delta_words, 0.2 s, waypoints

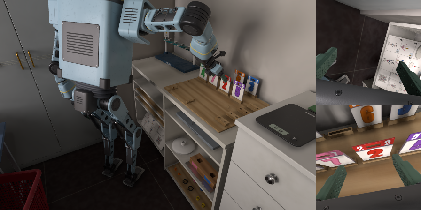R 343 537 1103, 56 77 32, 49 0 -87, 85. L -533 994 1411, 45 80 39, 72 -58 37, 110. Base. Camera 1435, -1 55 84, 100 3 0

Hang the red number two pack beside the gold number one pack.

R right 11 down 14 near 9 tipright 1 L right 0 B500500500
